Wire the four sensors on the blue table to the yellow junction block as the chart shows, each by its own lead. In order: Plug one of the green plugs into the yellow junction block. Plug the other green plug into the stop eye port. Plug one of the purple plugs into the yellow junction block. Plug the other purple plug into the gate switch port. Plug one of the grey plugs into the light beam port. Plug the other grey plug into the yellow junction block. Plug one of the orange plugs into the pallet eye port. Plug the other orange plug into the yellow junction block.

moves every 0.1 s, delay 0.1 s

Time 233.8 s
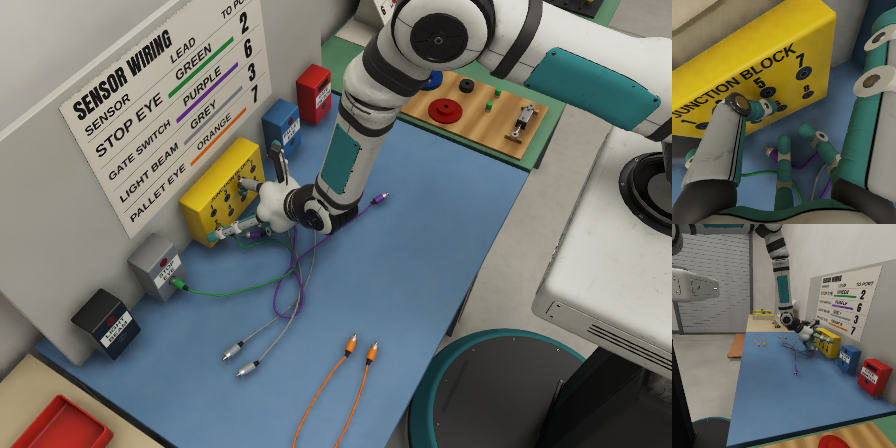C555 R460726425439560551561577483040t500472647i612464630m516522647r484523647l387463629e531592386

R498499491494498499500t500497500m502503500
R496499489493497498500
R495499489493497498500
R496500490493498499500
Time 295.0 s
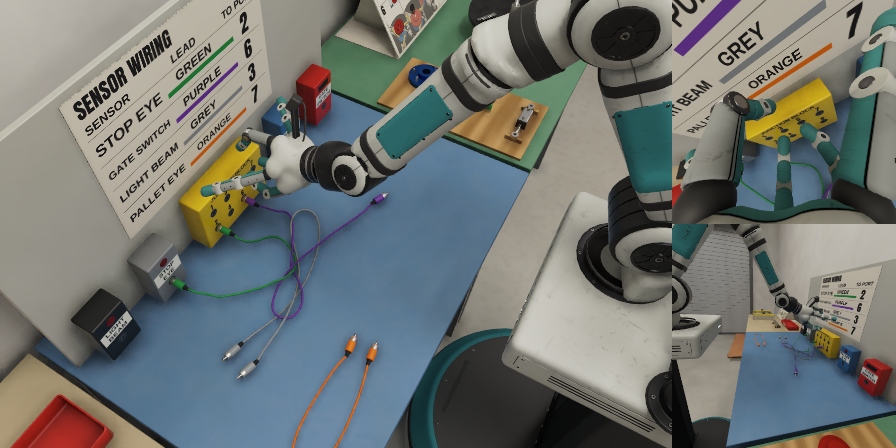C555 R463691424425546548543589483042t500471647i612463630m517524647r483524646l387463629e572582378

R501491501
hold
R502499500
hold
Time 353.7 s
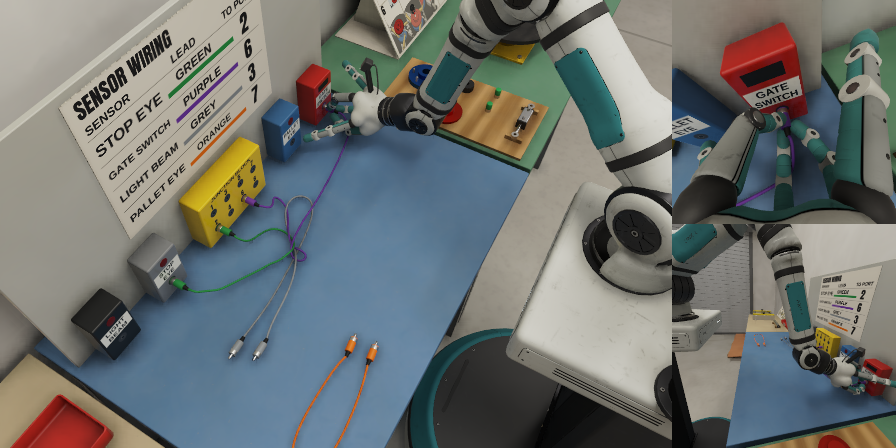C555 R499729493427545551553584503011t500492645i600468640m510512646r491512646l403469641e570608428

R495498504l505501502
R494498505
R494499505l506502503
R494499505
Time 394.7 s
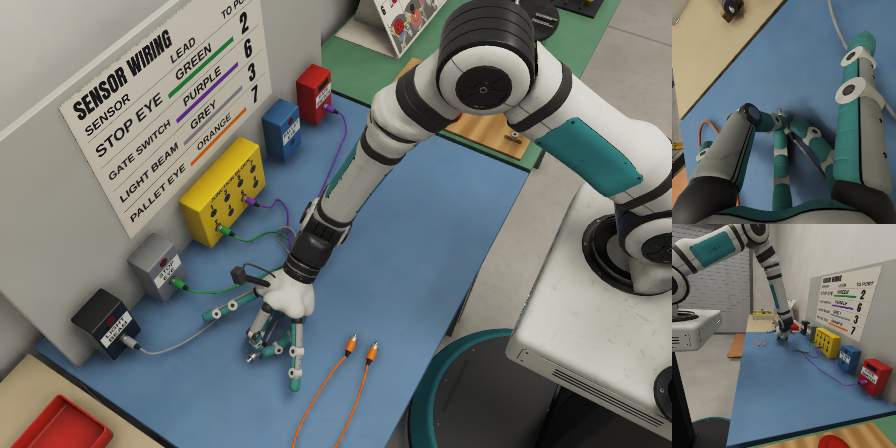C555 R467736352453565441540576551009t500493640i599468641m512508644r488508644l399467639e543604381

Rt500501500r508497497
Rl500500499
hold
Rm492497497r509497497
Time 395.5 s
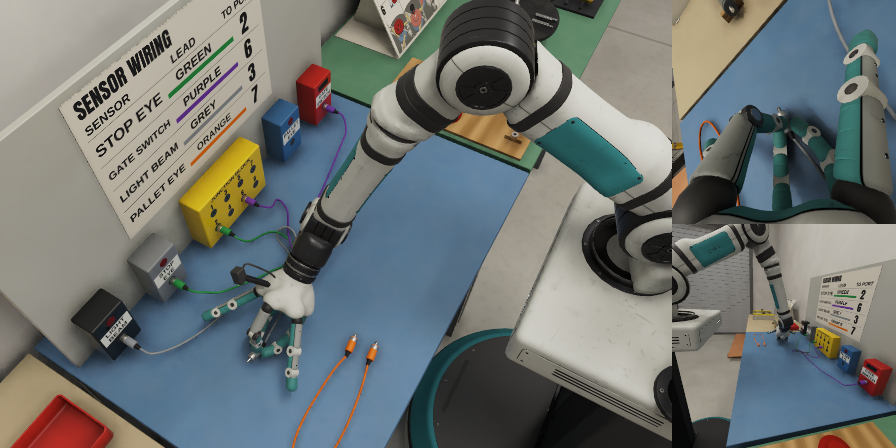C555 R467735352453565441540576551007t500494641i599468641m513507644r488507645l403468642e543604381

Rt500497502m493501499r507500499
Rt500491505i514495488m499504502r501505502l484495487
Rm499505502r501505502
Rm498505502r502505501l487496489
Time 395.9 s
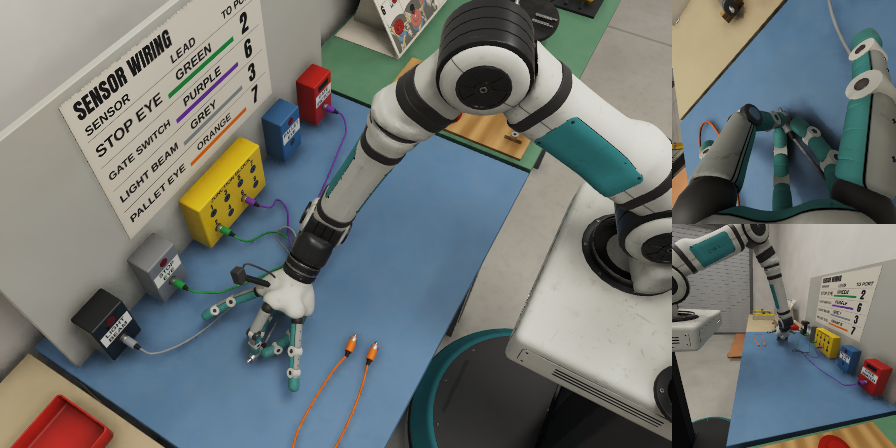C555 R467735352453565441540576551017t500485646i609464632m513512647r487512647l390464632e543604381

Rm496504501r504504501l496499496
Rm494503500r505503500l498499498
Rr506502499
Rm493501499
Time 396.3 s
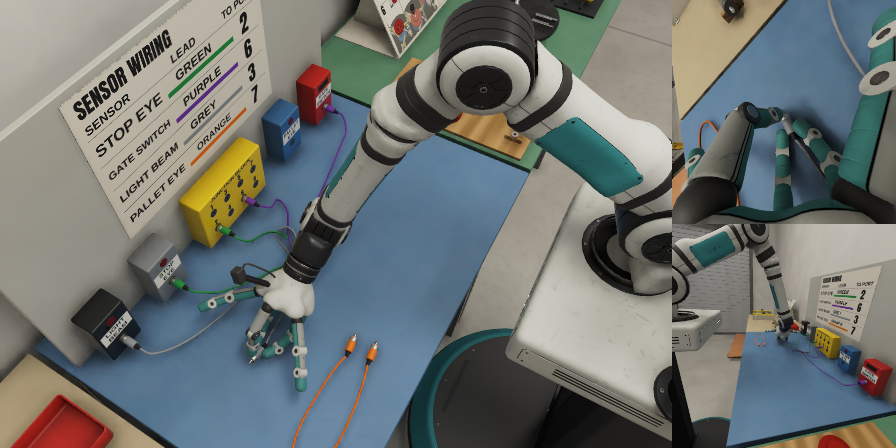C555 R467735352453565441540576551020t500484647i612463629m513514648r487514648l387463629e543604381

Rr507501499
Rm492500498r508501498
Rr508500498
Rm491500498r509500498
Rm491500497r509500497
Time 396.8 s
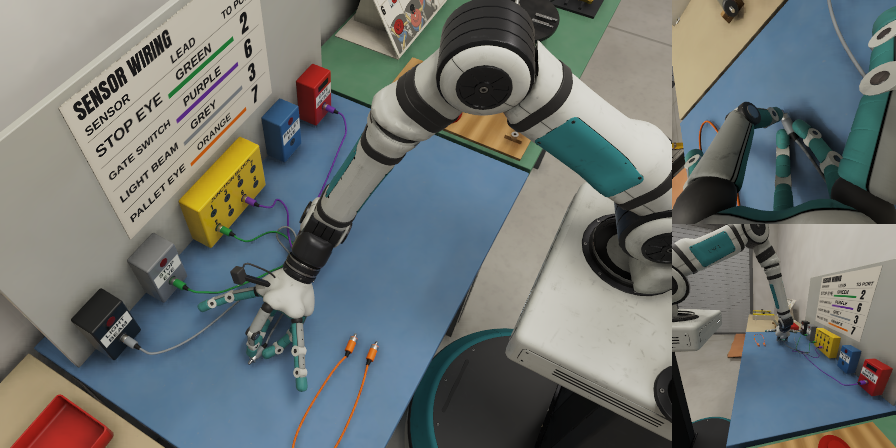C555 R467735352453565441540576551019t500484647i612463629m512514648r488514648l387463629e543604381

Rm490499497r510500497
hold
Rr511499497
R501498500m489499496
R500495499500499501500r512499496
R499490497501499502500m488499496
R499484496r513498495
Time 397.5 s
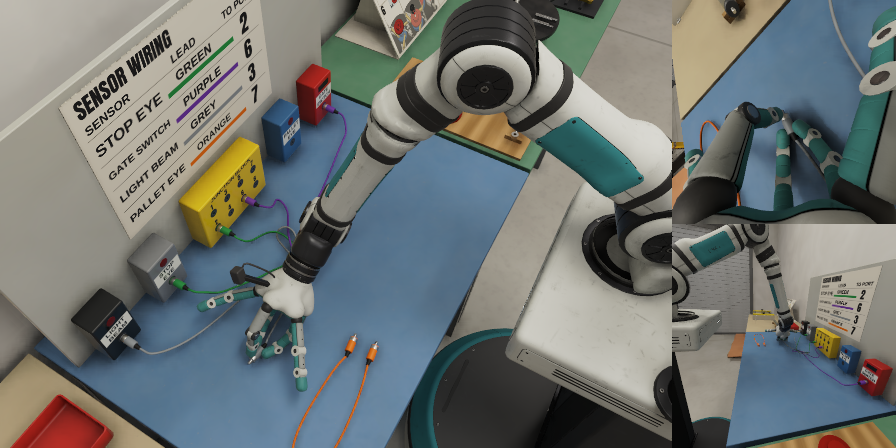C555 R466734352452565441539576552020t500484647i612463629m512514648r488514648l387463629e544603381

R498479497503502500500m487498495
R497475499505504498500r513498495
R498477503506507496500m486497495r514498495
R499482509506510494500m486497495
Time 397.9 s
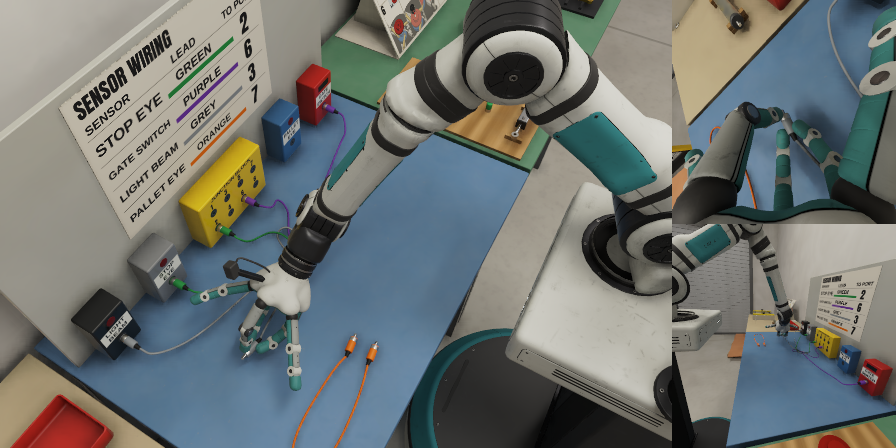C555 R465724352451571450546570554019t500484647i612463629m512514648r488514647l387463629e551595377

R499487514505512494500m485497494r515497494
R499489516504512494500
R500491517504512494500
R501492518505513495500m484497494r516497494
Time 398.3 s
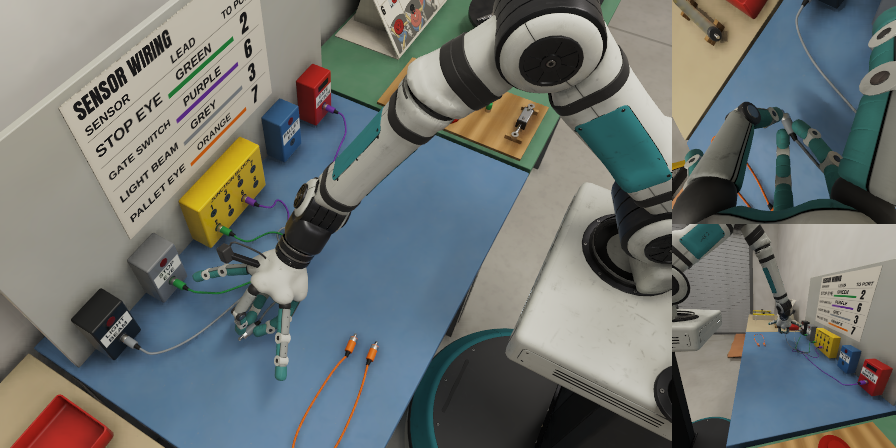C555 R464720359450578463561562549019t500484647i612463629m512514647r488514647l387463629e556590375

R501492518505513496500m484497493
R501493517505513497500m483497493r517497493
R501493518505514497500
R503493518505514498500m483497493
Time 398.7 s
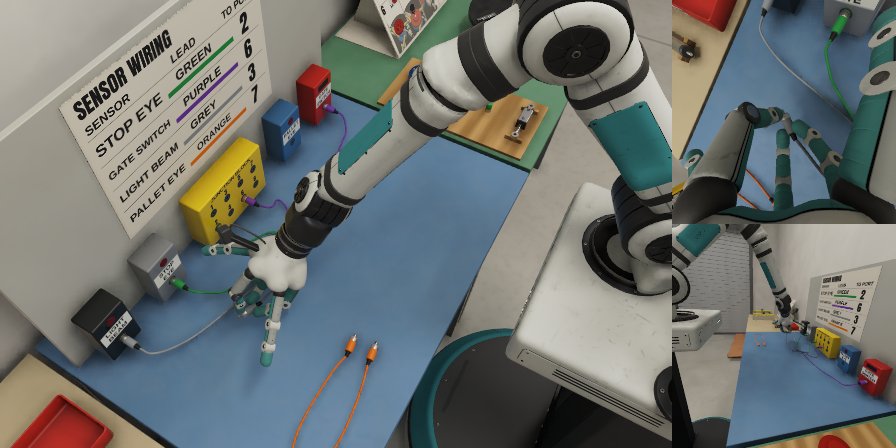C555 R464718368448583479573556539019t500484647i612463629m512514647r488514647l387463629e560587374

R503493519505514499500m482497493r518496493
R504494519504514499500
R503494519504514500500m482496492r518496492
R503495520505514501500m481496492r519496492
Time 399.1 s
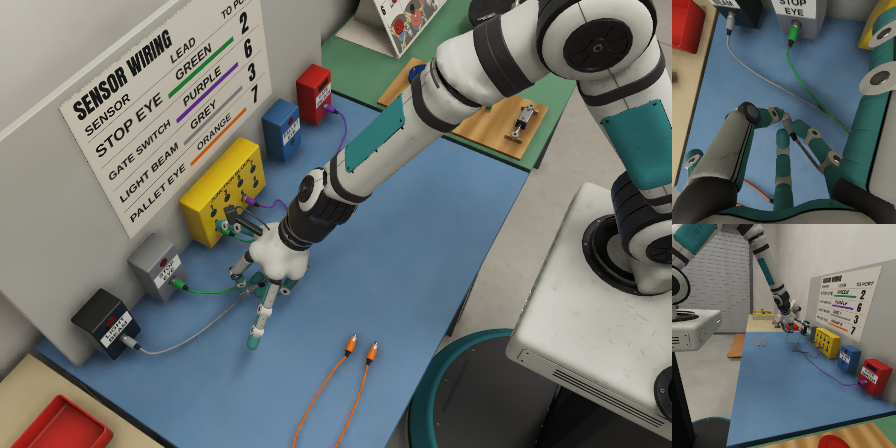C555 R465716376446584496580554527018t500484647i612463629m512514647r489513647l387463629e563584373

R504496517504512500500
R504497513503509500500
R502497511502507500500m480496491r519497491
R502498510502507501500
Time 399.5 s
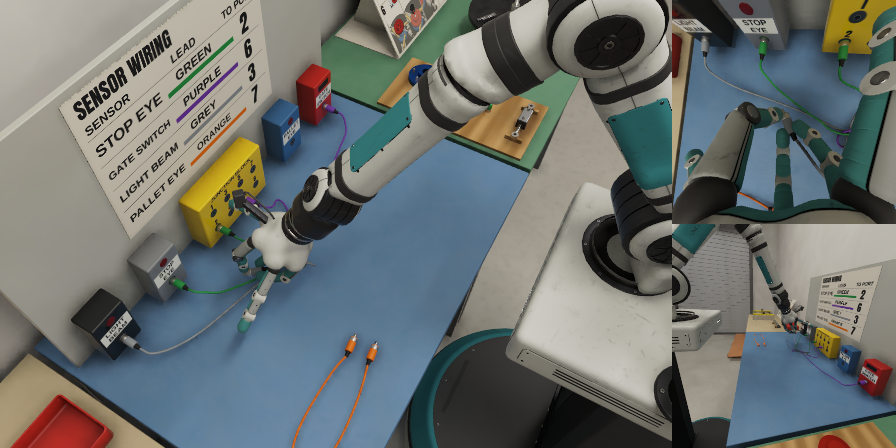C555 R465715382445583506583553518018t500484647i612463629m512514647r489513647l387463629e565584373

R502498512502508502500m479496491r520497491
R502498515503511503500
R502498519503513504500m478495490
R503499520503513505500
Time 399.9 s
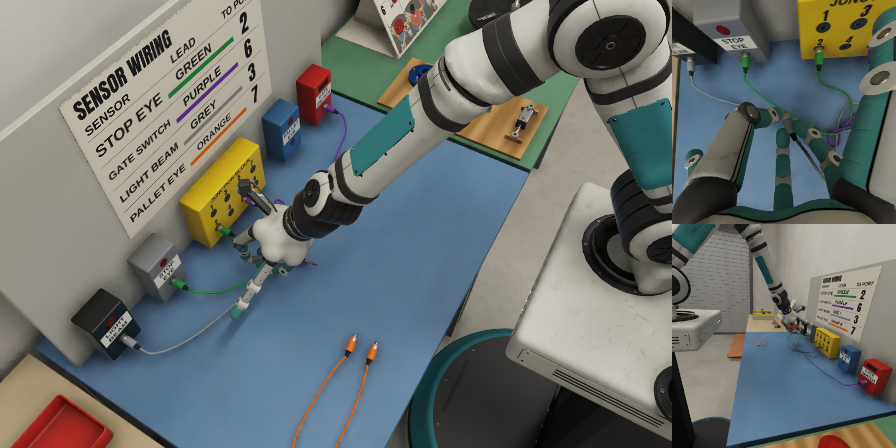C555 R465714388444581516583555508018t500484647i612463629m512514647r489512646l387463629e564584372

R503499520503514505500r521498492
R503499519503514505500m477495490
R503499519503513505500
R502499520503513506500m477495489
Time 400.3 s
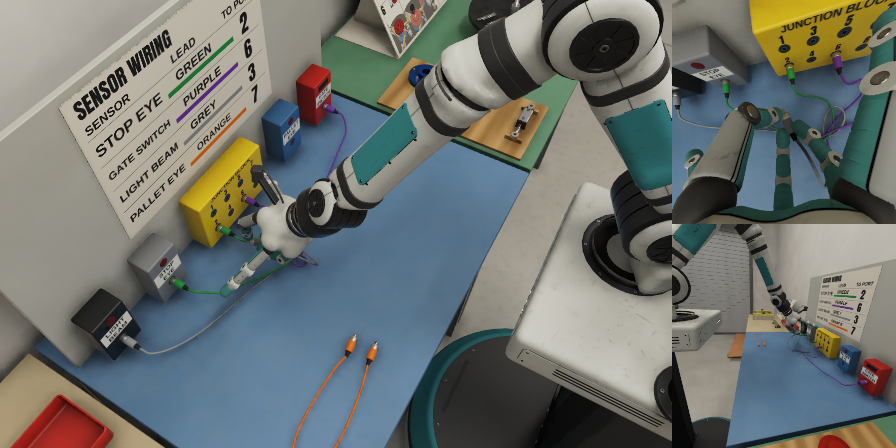C555 R466714398443575533578562493018t500484647i612463629m511514648r489513647l387463629e563585372

R500500522502513507500r522498491
R497500523502512508500m476494488
R495499523502511508500
R493500522502509507500r523498491
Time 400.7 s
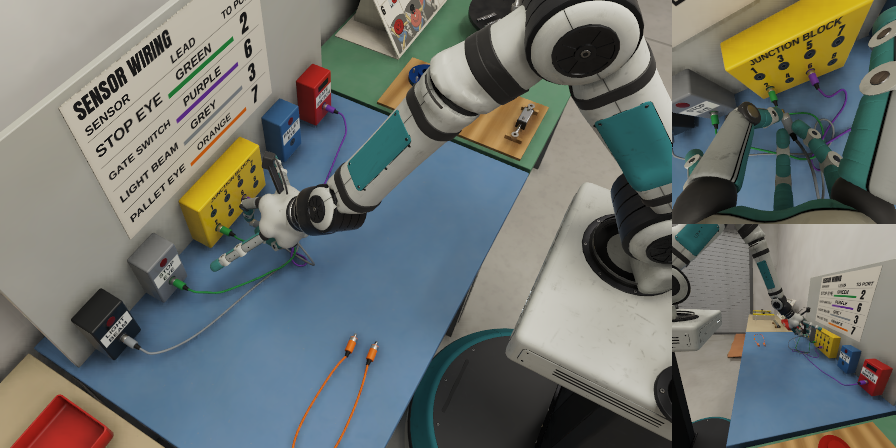C555 R464714408442568544568571481018t500484647i612463629m511514647r489513647l387463629e559587374

R490501521502507505500
R488502518501505504500m475494487r523498490
R489500513501503503500
R493500508m475493487r524498490
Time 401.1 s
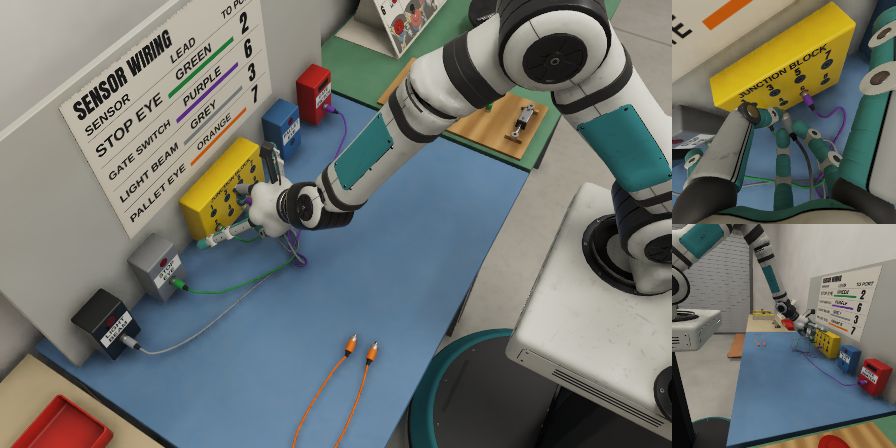C555 R459715415441564549563574478018t500484647i612463629m511514647r489513647l387463629e555591376

R496499504500501501500
Rm474493487
Rm474493486
Rr525498490
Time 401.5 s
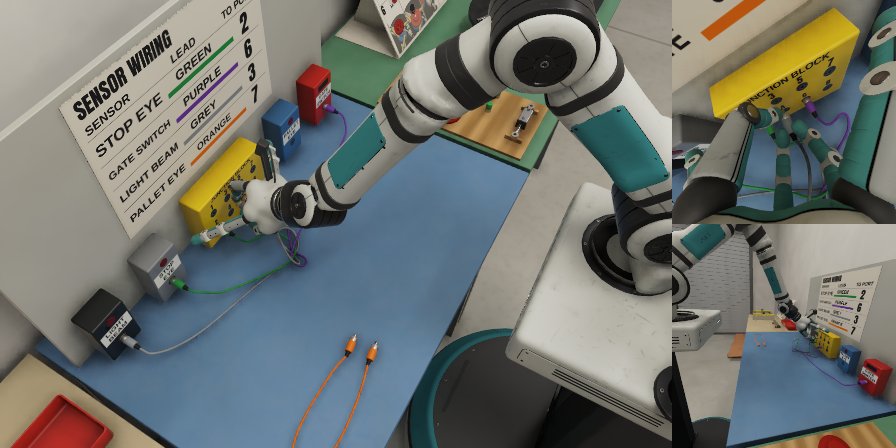C555 R458715415441564549563574478018t500484647i612463629m511514647r489513647l387463629e554592376

Rm473493486
R500498500500499500500r525498489
R499498501500498500500
R498498502500498500500m473493485r526498489
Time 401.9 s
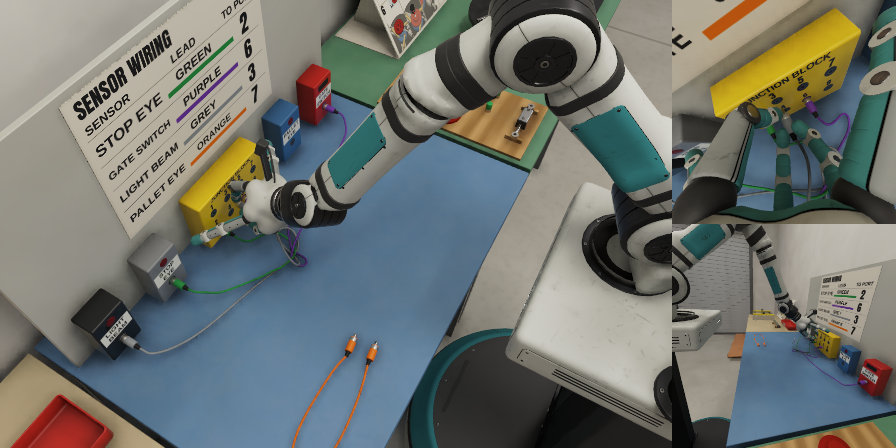C555 R457715415441564549563574479018t500484647i612463629m511514647r489513647l387463629e554592377

R497499503500498500500
R497499503m472492485
R498499503r526499488
R498499502
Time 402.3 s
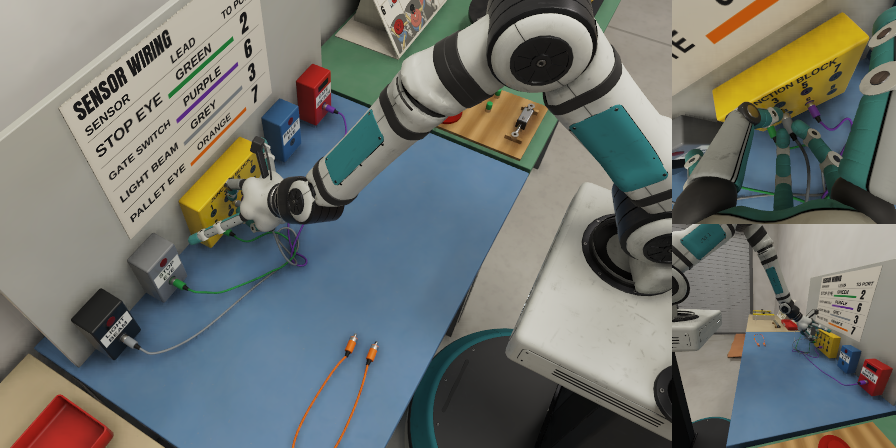C555 R455715417440564548564574480017t500484647i612463629m511513647r489513647l387463629e554592377

R498499502m472492484r527499488
R498498502m471492484
R498498502
R498499502
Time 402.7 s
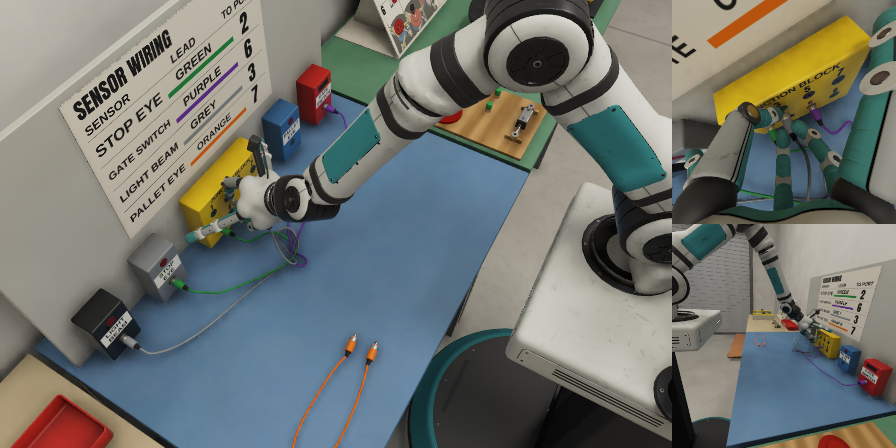C555 R454715417440564548564574480018t500484647i612463629m511513647r489513647l387463629e553593378

R498499502r528499488
R498498502m471492483
Rm470492483
hold
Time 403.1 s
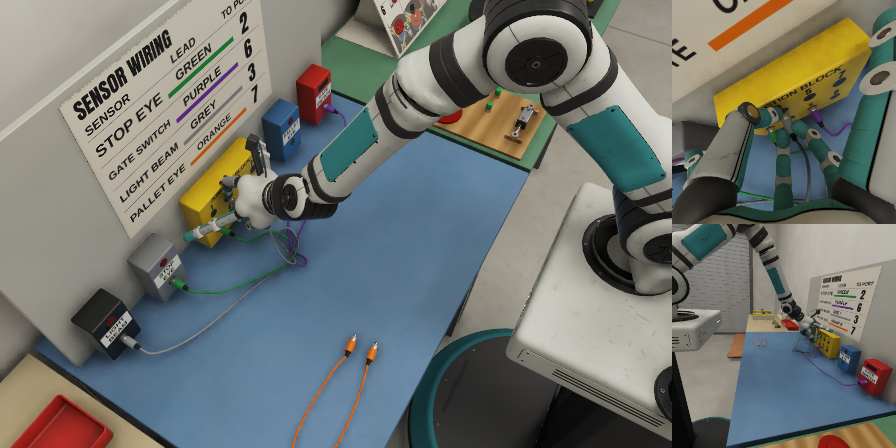C555 R454714417440565548564574480018t500484647i612463629m511514647r489513647l387463629e553593378

R499499501r529498487
hold
Rm470491482
R498498502
R497498503r530498487
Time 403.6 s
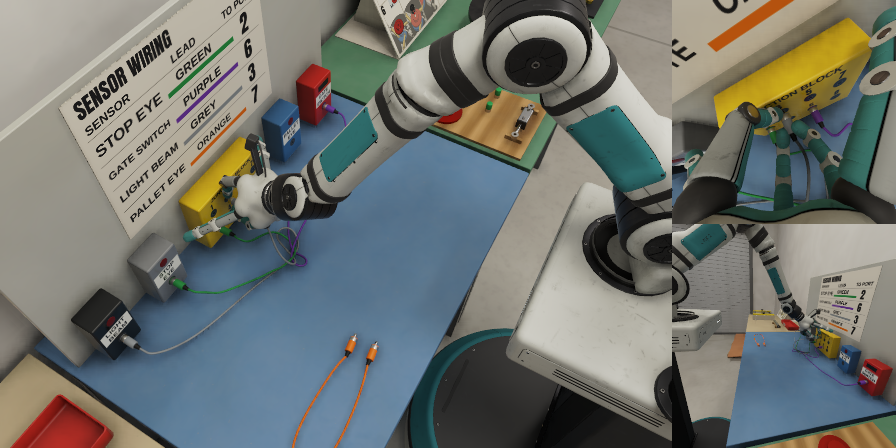C555 R453715418440565548564574480018t500484647i612463629m511514647r489513647l387463629e553593378

R496498504m469491482
R496497504m469490482r530498486
R495497504m469490481
R494498504r531497485
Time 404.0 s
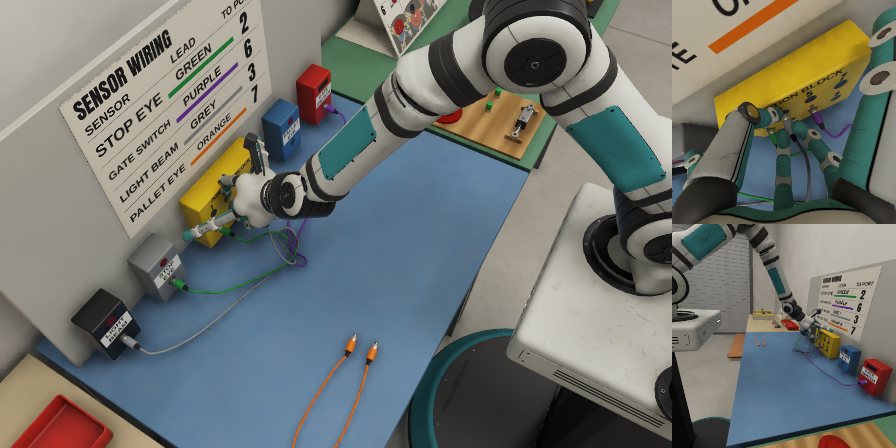C555 R453714418441565547564574480019t500484647i612463629m510515647r489514647l387463629e553593378

Rm469489481
R495499504t500498501
Rt500497502m469488480r532497485
Rt500496502
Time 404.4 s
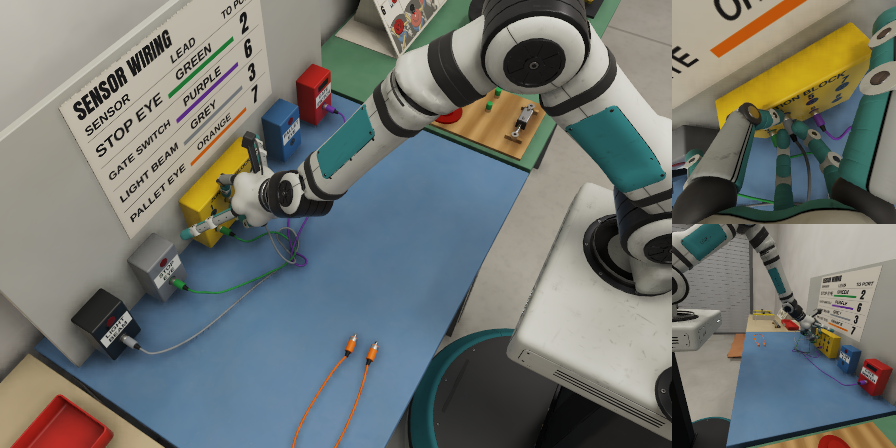C555 R452714418440565547564574480017t500487645i612463629m510515647r489514647l387463629e552594378

Rt500495503r532496485
Rt500494503r532496484
R497499503t500493503m469487479r533496484
R498499502t500492503
R500499501
R501499501t500491504m468487479r533496483
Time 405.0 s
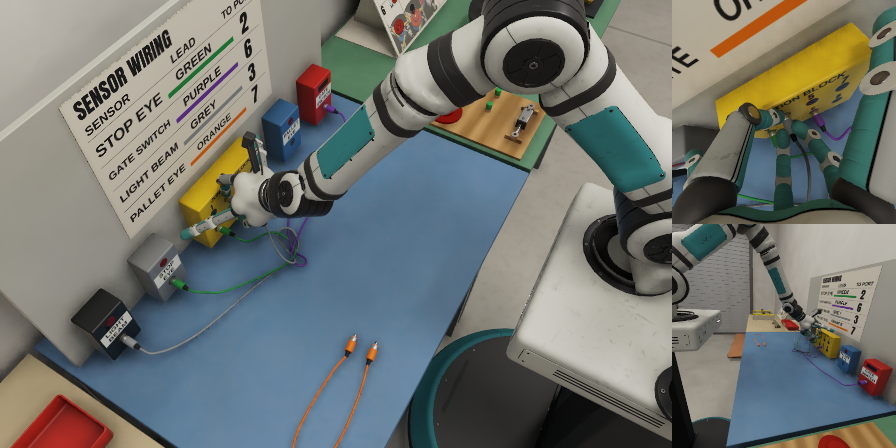C555 R452714418440565547564574480016t500486645i612463629m511514647r489513647l387463629e552594378

R502499500r534496483
R503499500t500491504m468487478
Rt500491504
Rt500491504r534497483
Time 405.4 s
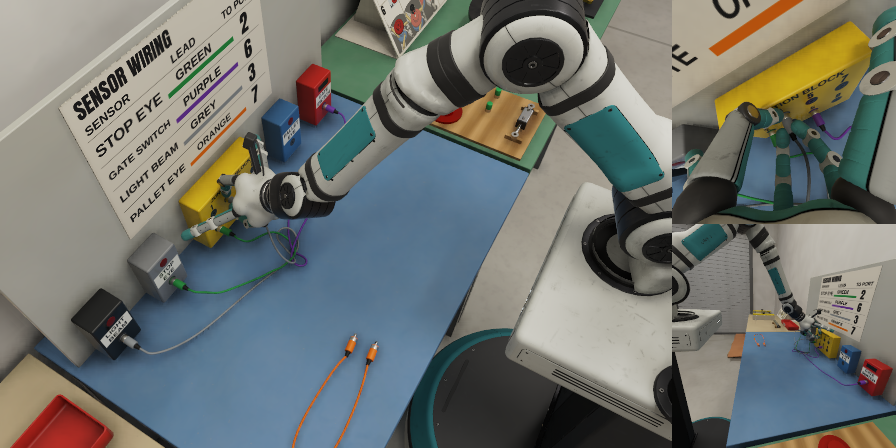C555 R453714418440564548564574480016t500485646i612463629m511513647r489512647l387463629e552594378

hold
Rt500491504m467488478r535498482
hold
R502499501502499503500t500489504m467489478r534499482
R503500501505498508500
R502500500507498512500t500487504m469491478r533501482
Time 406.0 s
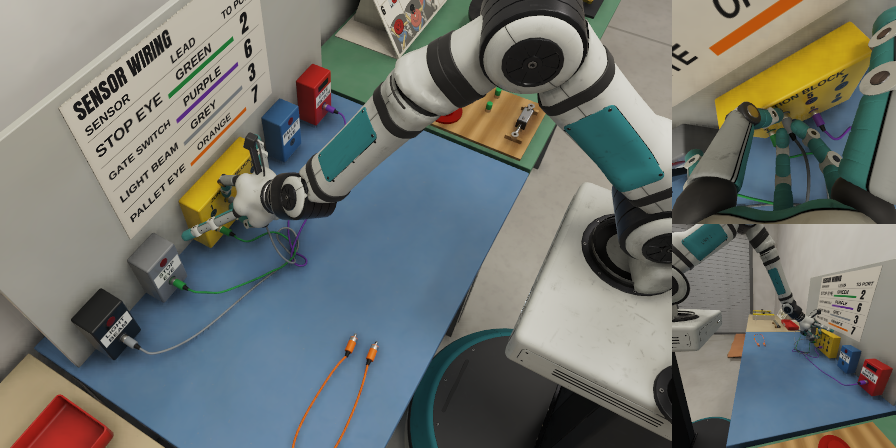C555 R453715418437561548562577482017t500484646i612463629m510513647r489512647l387463629e552594378

R501499500508497514500t500487504m469492479r533502483
R500498500508497514500t500487504m469493479
R500498500507497514500t500485503m471495480r531504484
R499497500506497512500t500487503
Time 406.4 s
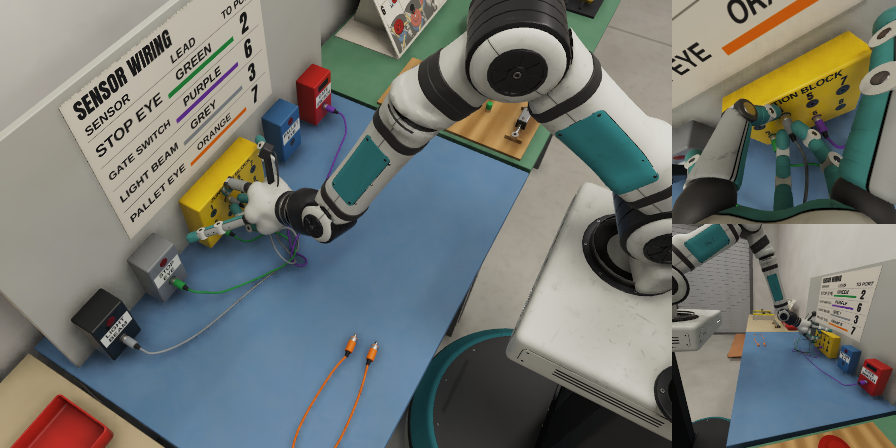C555 R453714418426543551546588493023t500479647i612463629m511515646r488515646l387463629e547599379

R499496501506498510500t500486502m473497481r529505485
R499495500505498509500t500489502m472494481r530503485
R499495500504498507500t500487502m475496483r527504486
R500496501503499504500t500498499m475495483r525504486
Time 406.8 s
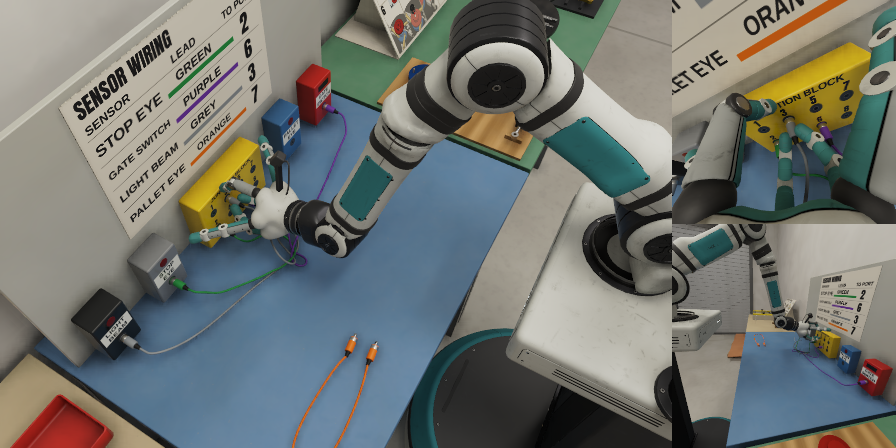C555 R453713418419528551533594501041t500465649i612463629m513522646r489522646l387463629e544602379

Rt500505498m475495484r525503487
Rt500508498r525502488
R501498500500500501500m476493486r525501489
Rt500503499m476492487r525501490
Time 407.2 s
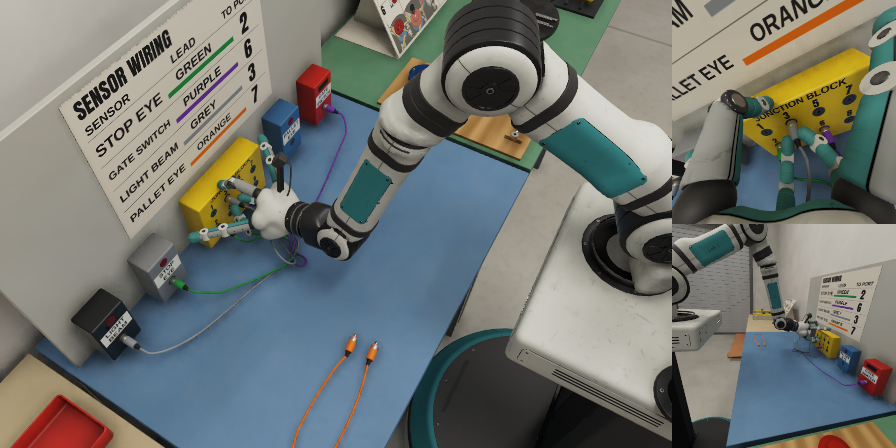C555 R453712418418526552532595502042t500470647i612463629m513525644r489526644l387463629e544603379

hold
Rm476491488r522498492
Rm477491489
Rm477490489r521498493
Rm477490489r520497493
Rm478490489r519497493
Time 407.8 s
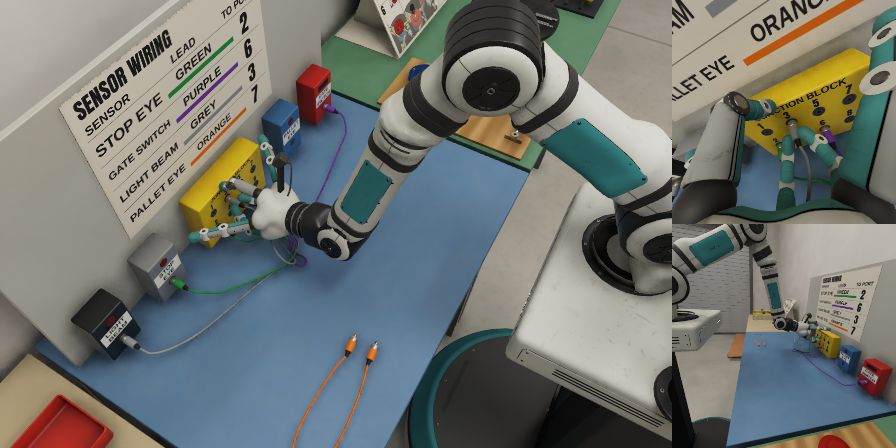C555 R453712418419526552532595502040t500471646i612463629m512525646r489525646l387463629e544603379

Rm478490490r520498493
Rm479490490
Rm480490490r519498493
R500499501m480490490r519498494
Rm481490490r518498494
Rm482490491r517498494
Rr516498494
Rm483490491
Rm484490491r515499494
Rm484490492r514499495
Rm485490492r513499495
Rm486490492
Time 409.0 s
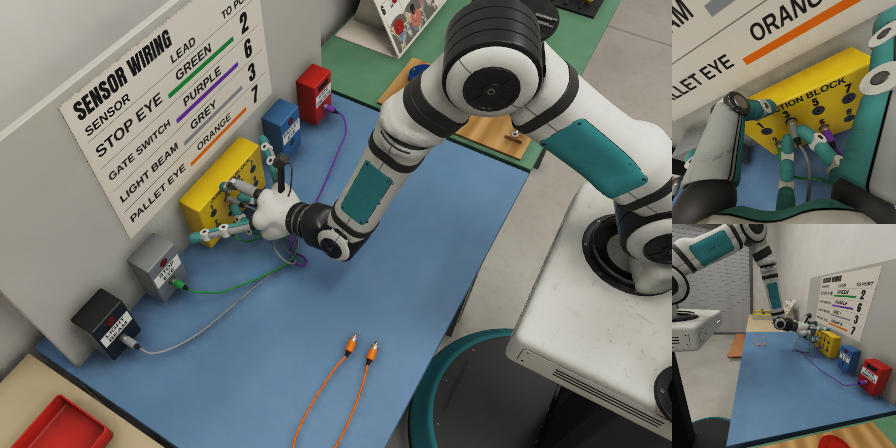C555 R453713417419526552532595502038t500471646i612463629m513522646r489524646l387463629e544603379

Rm486492493r511499496
Rm490497495r508497497
Rm497504500r506496497
Rm500508503r504496498
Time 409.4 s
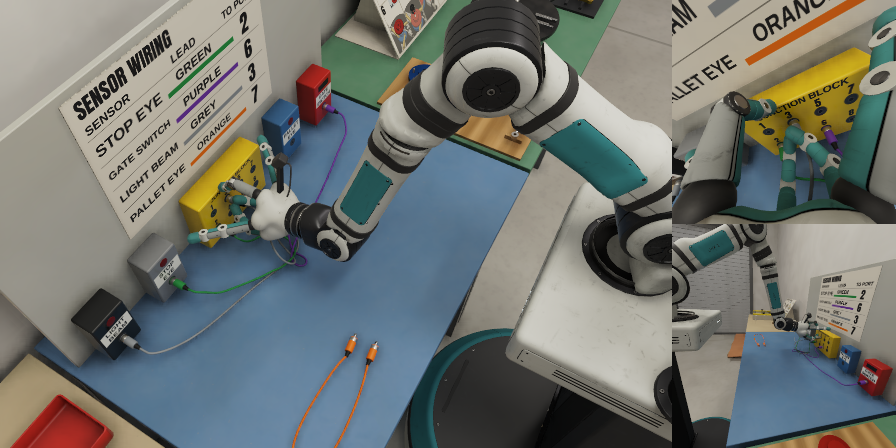C555 R452712417418526551532595502029t500472646i612463629m502512639r492525645l387463629e544603379

Rm503510505r503497498
Rm505513506r502497498
Rm510513508r501497499
Rm512514508r500498500
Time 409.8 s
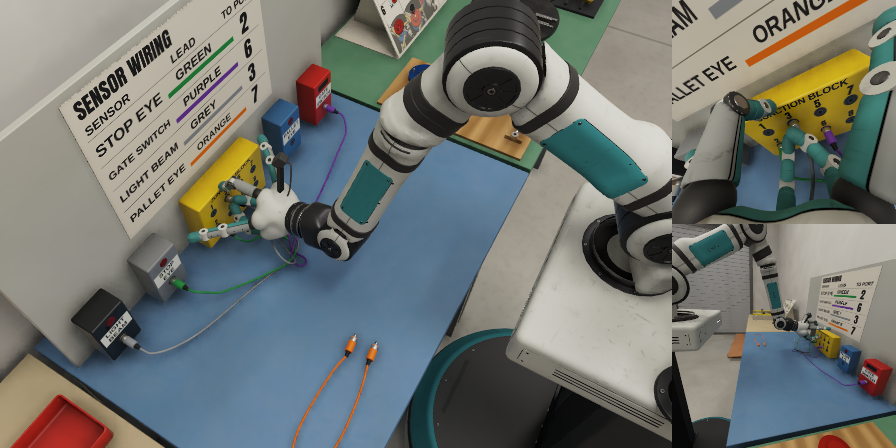C555 R453712417418526551531595502030t500472646i612463629m504515641r491523644l387463629e544602379

Rm513515508r499499501
Rm510513505r499501501
Rm507509503r498502501
Rm503500500r497503501
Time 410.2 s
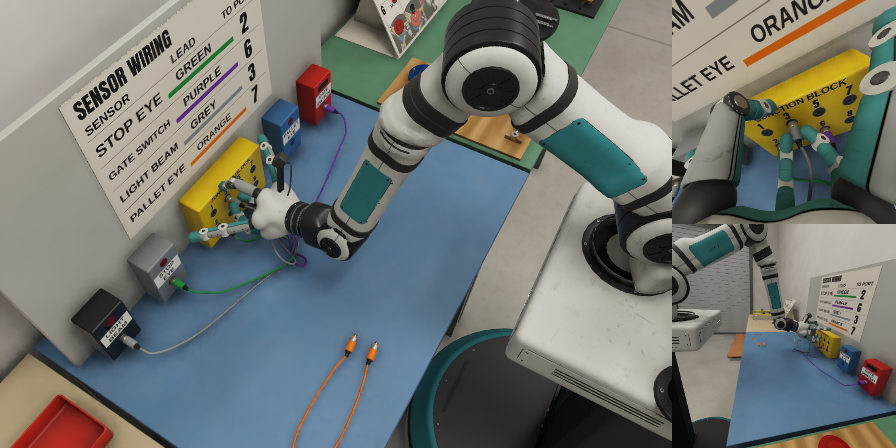C555 R453712418418526552532595502043t500472646i612463629m519531649r489521645l387463629e544603379

Rm499494499r496503502
Rm498493498r495502502
Rr496501501
hold
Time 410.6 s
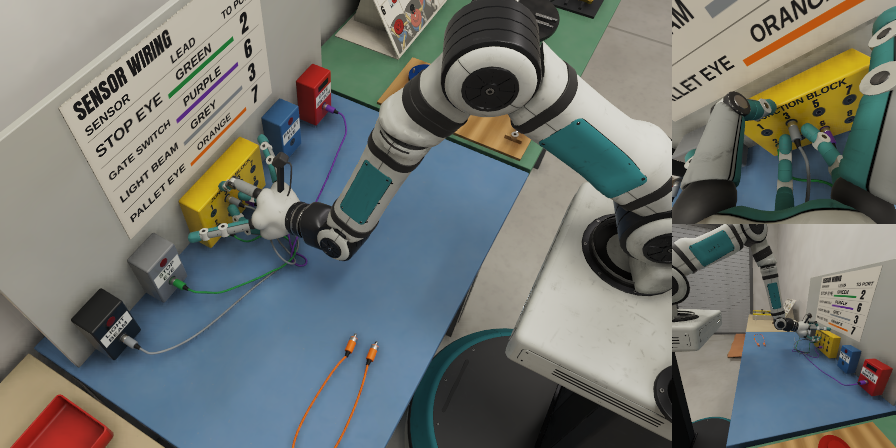C555 R453712418418526552532595502042t500471646i612463629m517524647r484523647l387463629e544603379

Rr499500500
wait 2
R503496499
R505492497500499501500
R508485495
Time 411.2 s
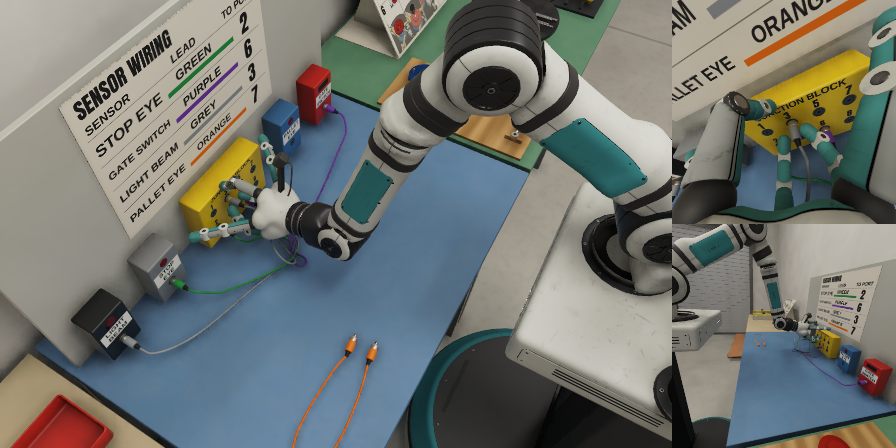C555 R454710417418525551531595503042t500471646i612463629m517524647r483523647l387463629e545602379

R511480492499500501500
R516480487497502500500
R519483483495504499500
R520487479494507499500
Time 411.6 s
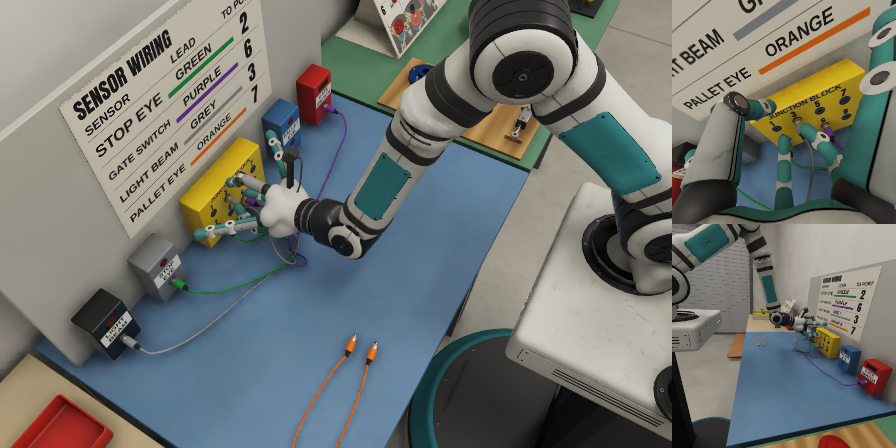C555 R459704412419528552531595498042t500471646i612463629m517524647r483523647l387463629e552594375

R520492476493509500500
R521495475492511501500
R522496477491512501500
R521495477491513501500
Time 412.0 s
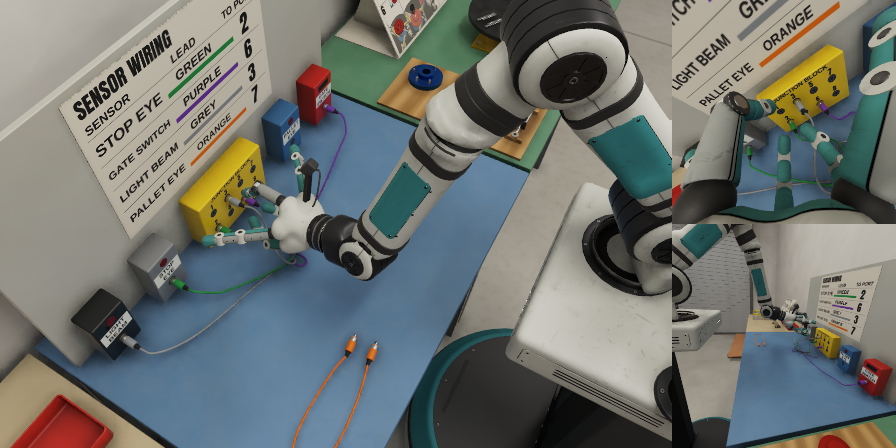C555 R468702402427534560529594482042t500471646i612463629m517524647r483523647l387463629e558588366

R521496477491513501500
R520497477491514502500
R520497478490514502500
R520498477490514502500
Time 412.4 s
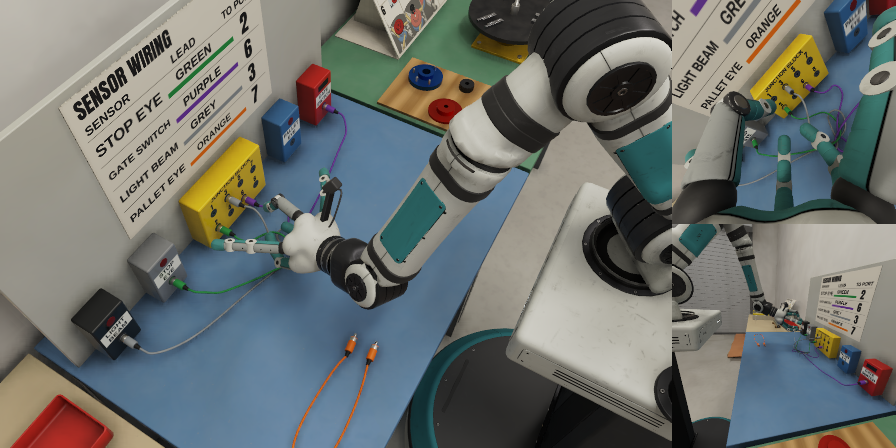C555 R478701391441542569520590462042t500471646i612463629m517524647r483523647l387463629e563585359

R520500476491514501500
R518502475492514501500
R517504475493515501500
R516505476494516501500
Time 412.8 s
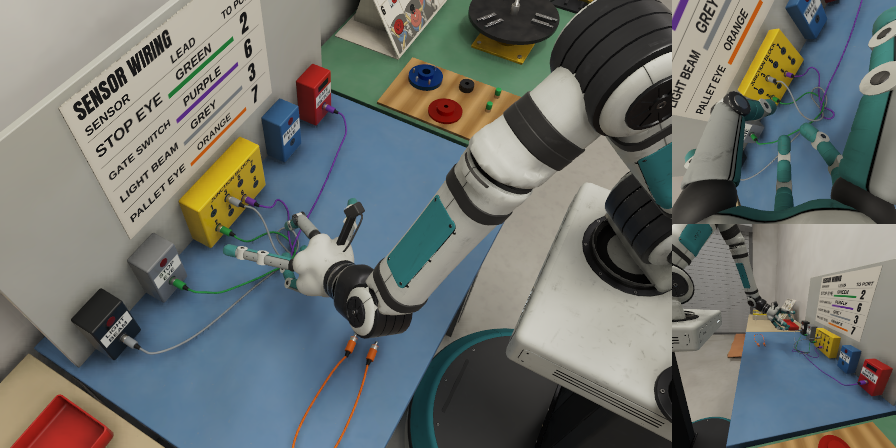C555 R485702382453549574511586450042t500471646i612463629m517524647r483523647l387463629e565585352

R515506477494516500500
R514508479495516499500
R514509480496516499500
R513510481496516499500
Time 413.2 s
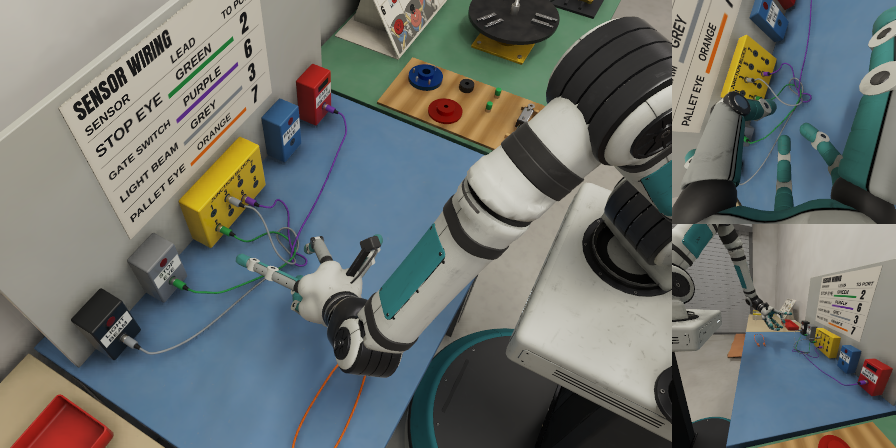C555 R493706371474555579497582442042t500471646i612463629m517524647r483523647l387463629e563588346

R512510482495516498500
R513510483495516498500
R514511484495516498500
R513511485495516497500
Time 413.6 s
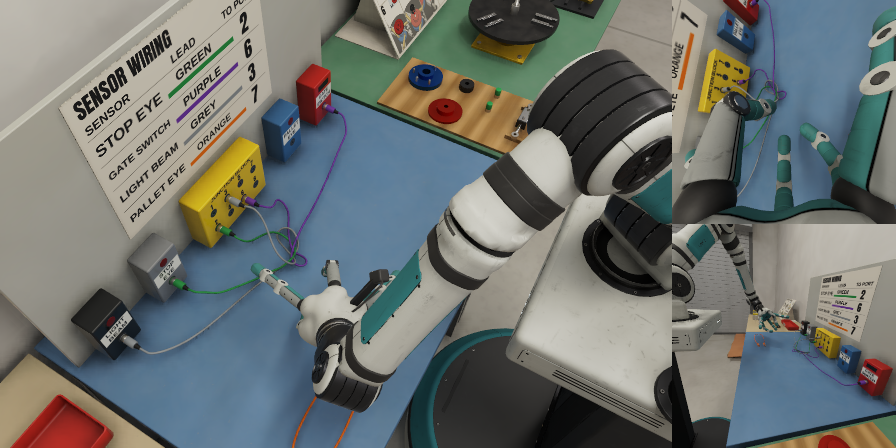C555 R499711364495561579485578439042t500471646i612463629m517524647r483523647l387463629e559592342

R513512485495516496500
R513514486495515496500
R513516487495515495500
R512519488495515495500
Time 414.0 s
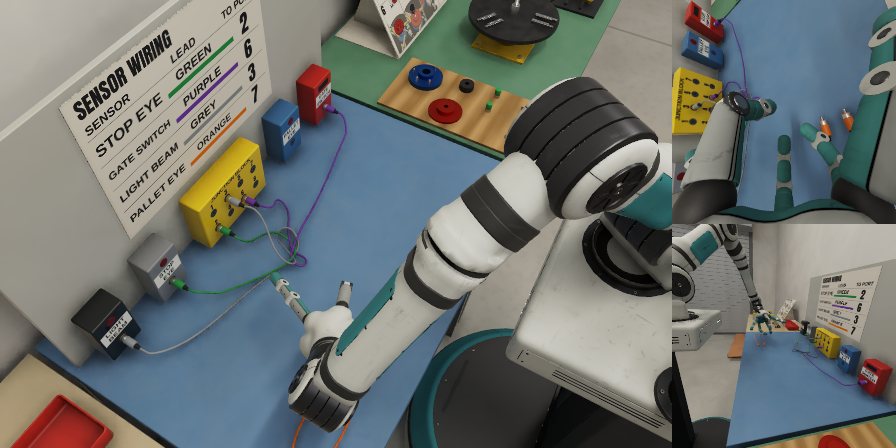C555 R504717358513565575477575438042t500471646i612463629m517524647r483523647l387463629e554598340

R510523489496513494500
R507525493498509495500
R504524498500505496500
R502518501500502497500
